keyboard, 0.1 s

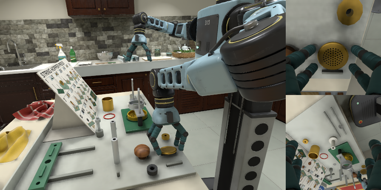R -30 125 973, -8 97 -25, 95 0 -30, 112, tips 18 -66 131, 19 66 131, -19 66 131, -19 -66 131. L 67 342 449, 5 97 -22, 98 0 22, 56, tips 18 36 131, 19 -36 131, -19 -36 131, -19 36 131. Base. Camera 377, -1 34 94, 100 4 0

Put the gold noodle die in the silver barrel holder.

L> f1 s1
